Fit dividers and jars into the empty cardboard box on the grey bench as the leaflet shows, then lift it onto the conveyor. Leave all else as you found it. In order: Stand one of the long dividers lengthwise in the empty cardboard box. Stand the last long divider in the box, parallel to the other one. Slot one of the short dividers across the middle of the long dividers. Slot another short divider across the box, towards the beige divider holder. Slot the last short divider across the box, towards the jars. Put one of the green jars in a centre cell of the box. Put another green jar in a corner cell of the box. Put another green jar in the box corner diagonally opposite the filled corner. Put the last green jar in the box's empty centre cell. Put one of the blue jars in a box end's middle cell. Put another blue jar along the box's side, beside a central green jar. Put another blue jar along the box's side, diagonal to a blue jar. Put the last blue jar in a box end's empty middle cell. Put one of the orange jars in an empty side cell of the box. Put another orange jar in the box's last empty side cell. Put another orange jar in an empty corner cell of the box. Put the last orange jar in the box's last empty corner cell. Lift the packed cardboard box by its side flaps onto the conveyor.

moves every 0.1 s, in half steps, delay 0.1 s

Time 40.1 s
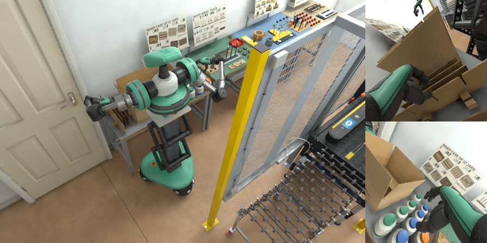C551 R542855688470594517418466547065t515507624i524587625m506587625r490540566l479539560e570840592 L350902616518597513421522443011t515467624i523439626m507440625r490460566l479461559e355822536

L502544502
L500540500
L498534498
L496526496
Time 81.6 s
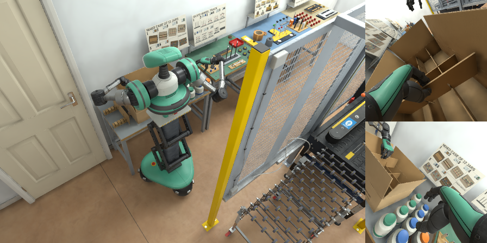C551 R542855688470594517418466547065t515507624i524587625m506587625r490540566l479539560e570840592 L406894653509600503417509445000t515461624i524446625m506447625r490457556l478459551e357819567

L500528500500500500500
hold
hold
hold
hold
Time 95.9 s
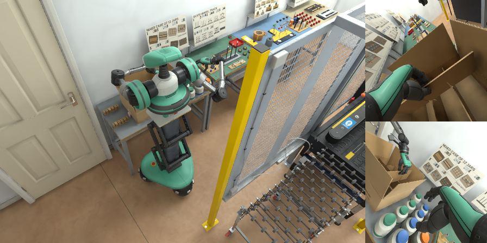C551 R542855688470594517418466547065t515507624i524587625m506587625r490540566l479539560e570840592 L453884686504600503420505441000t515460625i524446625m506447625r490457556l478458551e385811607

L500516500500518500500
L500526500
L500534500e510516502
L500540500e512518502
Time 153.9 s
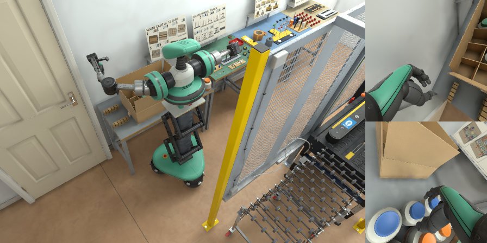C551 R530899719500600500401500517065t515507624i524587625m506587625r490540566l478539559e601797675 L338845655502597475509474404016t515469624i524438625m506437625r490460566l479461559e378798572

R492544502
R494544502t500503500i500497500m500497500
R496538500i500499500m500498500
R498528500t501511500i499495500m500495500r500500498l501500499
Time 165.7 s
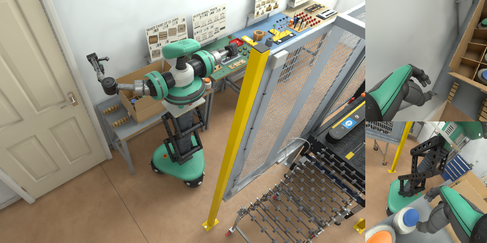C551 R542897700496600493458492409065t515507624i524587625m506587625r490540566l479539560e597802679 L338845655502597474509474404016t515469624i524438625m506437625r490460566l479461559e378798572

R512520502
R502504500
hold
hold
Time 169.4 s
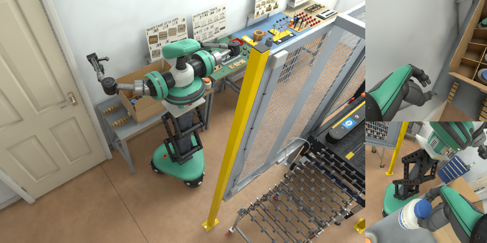C551 R527857694497600495459494409047t515517624i524580626m506579625r490542556l478542551e602795674 L338845655502597474509474404016t515469624i524438625m506437625r490460566l479461559e378798572

R431384472
R421394468
R405412464
R391434457
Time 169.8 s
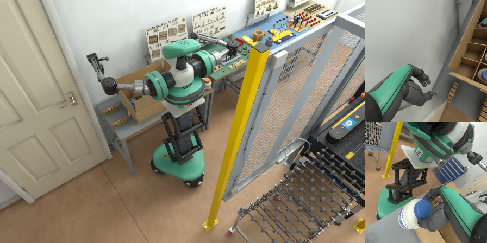C551 R513838689498600495459494409047t515517624i524580626m506579625r490542556l478542551e596797682 L338845655502597474509474404016t515469624i524438625m506437625r490460566l479461559e378798572

R381464451e418522572
R377492449e408522568
R379522447e402524560
R385548445e405532548
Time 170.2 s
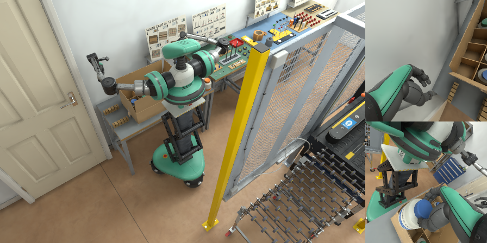C551 R485836677498600494459494409047t515517624i524580626m506579625r490542556l478542551e577803696 L338845655502597474509474404016t515469624i524438625m506437625r490460566l479461559e378798572

R397570445e411538534
R409584446e419540524
R421596444e426542514
R429606446
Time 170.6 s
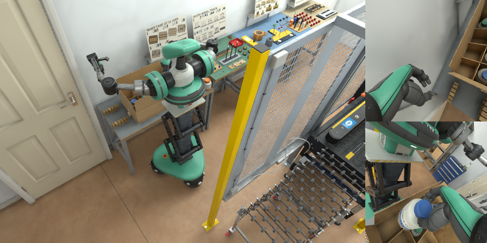C551 R468851666498600494458494409047t515517624i524580626m506579625r490542556l478542551e558811702 L338845655502597474509474404016t515469624i524438625m506437625r490460566l479461559e378798572

R439608450
R451608457
R469592467
R485568480
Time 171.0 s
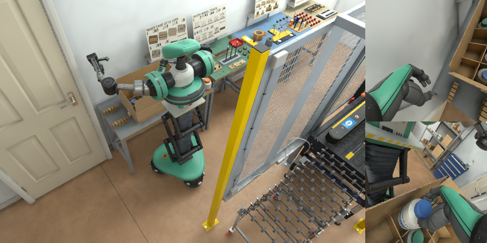C551 R457872657498600493458493409047t515517624i524580626m506579625r490542556l478542551e547821701 L338845655502597474509474404016t515469624i524438625m506437625r490460566l479461559e378798572

R494536492
hold
hold
R502500500
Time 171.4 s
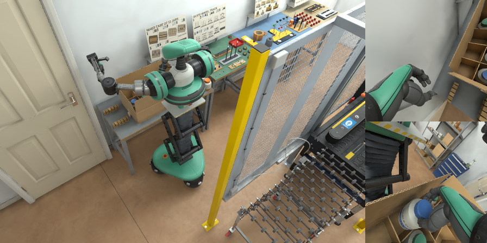C551 R456876656497600494458493409047t515517624i524580626m506579625r490542556l478542551e546823700 L338845655502597474509474404016t515469624i524438625m506437625r490460566l479461559e378798572

hold
hold
R500520502e496500500
R500544504502500498500
R502568504
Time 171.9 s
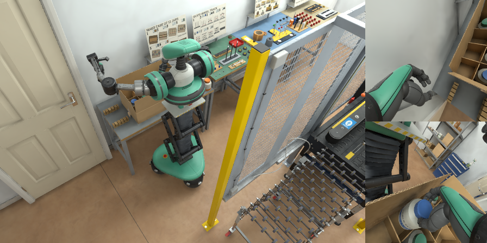C551 R456880657497600494458493409047t515517624i524580626m506579625r490542556l478542551e545824700 L338845655502597475509474404016t515469624i524438625m506437625r490460566l479461559e378798572

R502582502
R502592500
R502590500
R502576500
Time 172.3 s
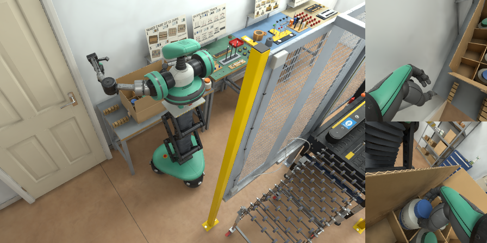C551 R456897657498600494458494409047t515517624i524580626m506579625r490542556l478542551e544832696 L338845655502597474509474404016t515469624i524438625m506437625r490460566l479461559e378798572

R502558498e490518490
R500540500
R500524500
R500510500 L500500500
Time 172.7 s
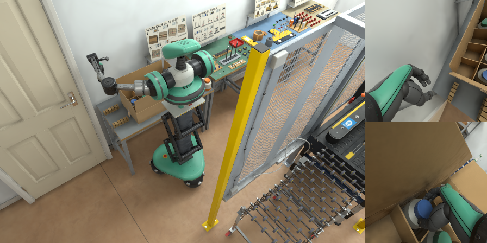C551 R456909657498600494458494409047t515517624i524580626m506579625r490542556l478542551e542835694 L338845655502597475509474404016t515469624i524438625m506437625r490460566l479461559e378798572

R502502500
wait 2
R500502500t501517497i499490499m500491498r500501500
Rt500506500i500497500m500497500
R502502500t500499500i500501500m500501500r500499500
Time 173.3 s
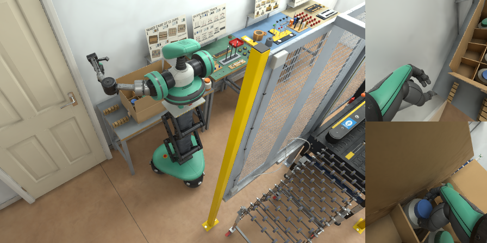C551 R456909657498600494458494410049t515516624i524580626m506579626r490542556l478542551e542835694 L338845655502597474509474404016t515469624i524438625m506437625r490460566l479461559e378798572

Rt500499500i500502500r500499500
Rt500499500i500502500m500502500
Rt500498500i500502500m500502500
Rt500494500i500504500m500505500r500500501l500499501
Rt500495500r500500504
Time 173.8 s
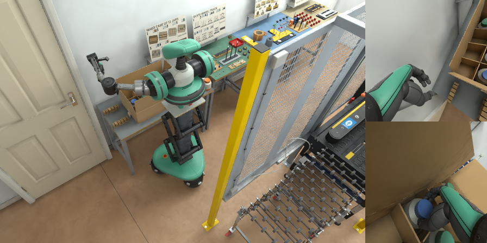C551 R456910657498600494458494410054t515514624i524583626m506582626r490541556l478542551e542835694 L338845655502597474509474404016t515469624i524438625m506437625r490460566l479461559e378798572

Ri500501500m500502500r500501505l501498505
Rm500499500r500499506l500499503
R500496500i499498500r500499503l501499506
R500476500r500500502
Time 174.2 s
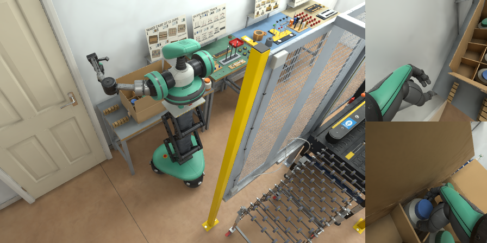C551 R456910657498600494458494410060t515509624i524585626m506585626r490541562l478540555e542835694 L338845655502597475509474404016t515469624i524438625m506437625r490460566l479461559e378798572

R502452504r500500502l501499504
R508426512r500500502
R515408524r500500502
R527396539r500500502e541448521
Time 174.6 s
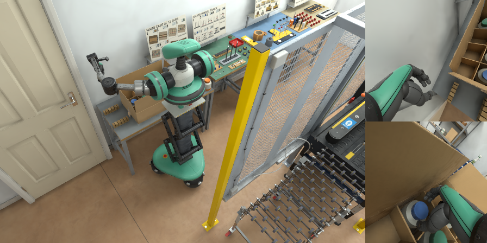C551 R457898659498600495458494409060t515509624i523584626m506584626r490540564l479539559e547829697 L338845655502597475509474404016t515469624i524438625m506437625r490460566l479461559e378798572

R539392553t500497500i500503500m500503500e552442519
R546394563500504500500e562442512
R552400569500510500500
R556408577502516502500
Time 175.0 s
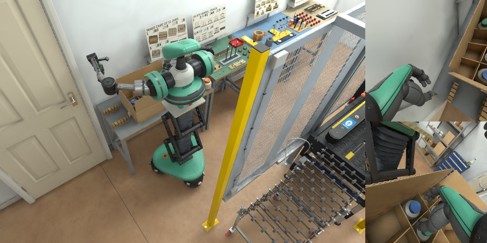C551 R466876670497600495456494410064t515507625i523586626m506587626r490540566l479539560e560818700 L338845655502597474509474404016t515469624i524438625m506437625r490460566l479461559e378797572

R562418586504518502500
R568434594506522502500
R574452598506524502500
R579476602506526502500
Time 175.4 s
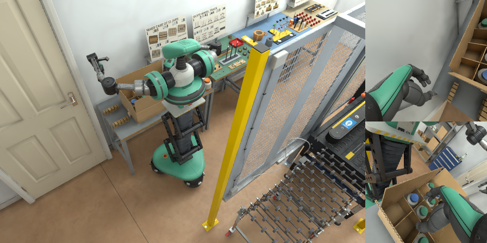C551 R479861688494600500444496417065t515507624i523586626m506587626r490540566l479539560e576809695 L338845655502597475509474404016t515469624i524438625m506437625r490460566l479461559e378797572

R581498604506526502500
R579520604506526502500
R575540600508524502500
R570560594508524502500
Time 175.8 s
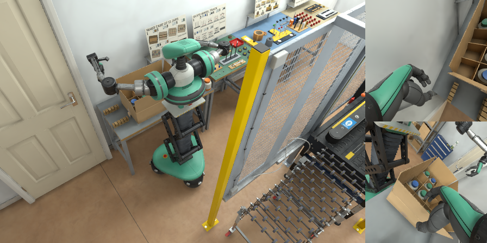C551 R495861710492600505430498429065t515507624i523586626m506587626r490540566l479539560e588805688 L338845655502597475509474404016t515469624i524438625m506437625r490460566l479461559e378797572

R566576586508522502500
R560588578506518500500
R556596571506512500500e490518506
R548600563504508500500e478526513
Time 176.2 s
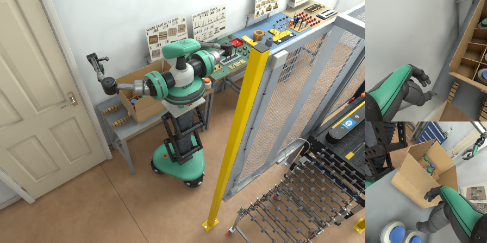C551 R508878728492599510420499440065t515507624i523586626m506587626r490540566l479539560e588807687 L338845655502597475509474404016t515469624i524438625m506437625r490460566l479461559e378797572

R541598553e470532517
R527582535502500498500
R515560520
R506532508
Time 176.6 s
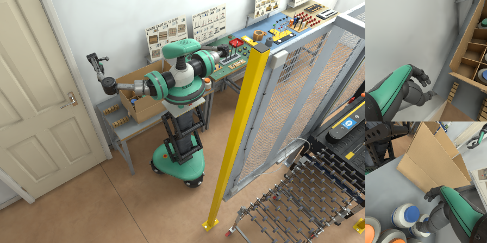C551 R516896737492599511419500442065t515507624i523586626m506587626r490540566l479539560e583813690 L338845656502597474509474404016t515469624i524438625m506437625r490460566l479461559e378797572

hold
hold
hold
hold
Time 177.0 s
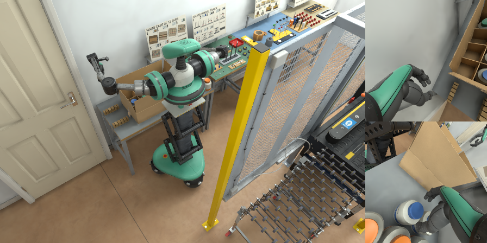C551 R516899738492599511419500441065t515507624i523586626m506587626r490540566l479539560e582814690 L338845655502597475509474404016t515469624i524438625m506437625r490460566l479461559e378797572

hold
R498516500
R496532500
R494544498
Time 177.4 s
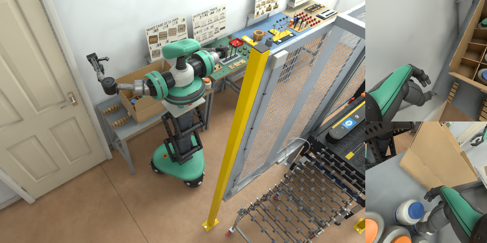C551 R516902738492599511419500442065t515507624i523587626m506587626r490540566l479539560e581816691 L338845655502597475509474404016t515469624i524438625m506437625r490460566l479461559e378797572

R494544498t500503500i500498500m500497500
R496538498t500505500i500496500m500495500
R500528500t500501500i500501500m500499500
R500516500t500506500i500498500m500497500r500500499l500500499
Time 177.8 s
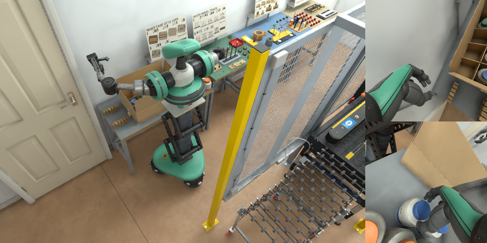C551 R515910738492599511419500442059t515510625i523584626m506584626r490540566l479539560e578820691 L338845655502597474509474404016t515469624i524438625m506437625r490460566l479461559e378797572

Rt500501500m500499500r500499500l500501500
Rt501506500i500497500m500496500r500500499
Rt501513499i500493500m500492499r500500497l500500498
Rt500504500i500496500m500495500r500500501l500499500
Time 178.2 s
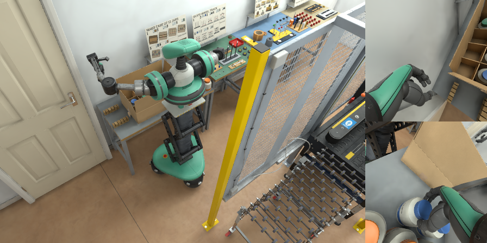C551 R515911738492599511419500442050t515516625i523581626m506580626r490540564l479539558e577820691 L338845655502597474509474404016t515469624i524438625m506437625r490460566l479461559e378797572

Rt500498500i500495500m500499500r500500501
Rt500507499i500497499m500496499r500500501l500500501
Rt501518497i500494499m500492498r500500497l501501498
Rt502526495i499491499m500489497
